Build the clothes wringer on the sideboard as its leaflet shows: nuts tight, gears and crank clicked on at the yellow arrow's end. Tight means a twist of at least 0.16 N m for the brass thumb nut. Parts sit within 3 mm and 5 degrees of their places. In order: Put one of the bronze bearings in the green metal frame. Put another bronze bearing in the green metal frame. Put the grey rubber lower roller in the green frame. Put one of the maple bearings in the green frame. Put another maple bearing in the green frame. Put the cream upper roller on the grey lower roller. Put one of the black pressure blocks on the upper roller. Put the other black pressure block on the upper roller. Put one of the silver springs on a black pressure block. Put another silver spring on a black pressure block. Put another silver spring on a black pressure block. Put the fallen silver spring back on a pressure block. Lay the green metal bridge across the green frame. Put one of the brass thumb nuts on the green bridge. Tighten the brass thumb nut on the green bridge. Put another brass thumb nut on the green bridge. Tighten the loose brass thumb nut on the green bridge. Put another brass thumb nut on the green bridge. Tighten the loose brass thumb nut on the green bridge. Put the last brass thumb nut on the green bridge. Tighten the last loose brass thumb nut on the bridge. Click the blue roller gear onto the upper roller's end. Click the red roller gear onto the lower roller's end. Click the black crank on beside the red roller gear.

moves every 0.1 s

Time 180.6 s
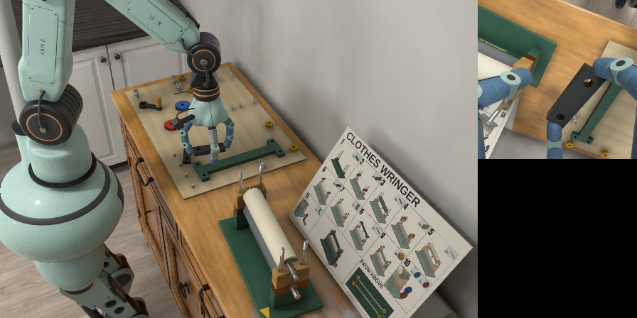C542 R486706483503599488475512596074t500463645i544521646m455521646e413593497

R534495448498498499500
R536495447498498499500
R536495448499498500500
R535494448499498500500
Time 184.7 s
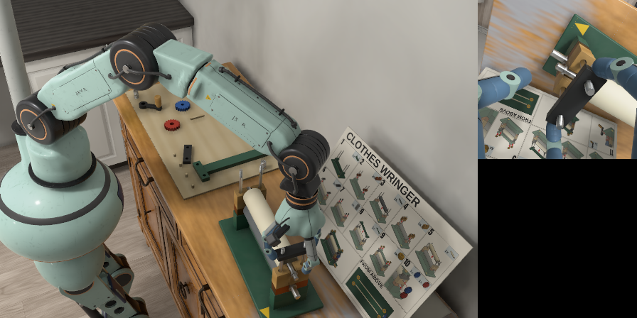C542 R531714413503600491465510593074t500463645i544521646m455521646e457627461

hold
R498501500
R500501501t500499500i488498499
R502502501i489499499m513499499
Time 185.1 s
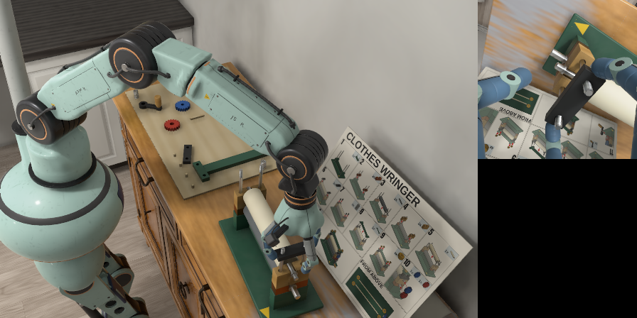C542 R530714414504600491465510593074t500463645i544520646m455520646e457626462

hold
R501501499
R499500498i488498499m513498499
R499501498t500501500
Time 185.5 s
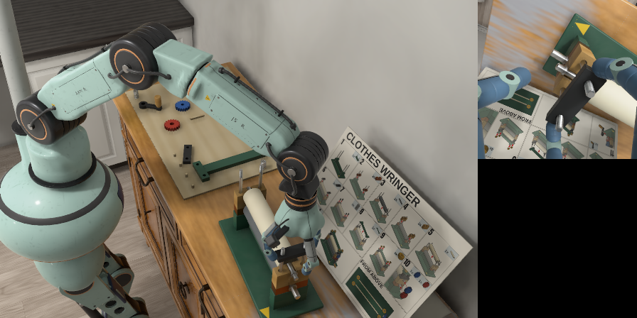C542 R530715413504600491465510593075t500462645i544521646m455520646e457627461

hold
R500501500
hold
R500502500
Rt500499500
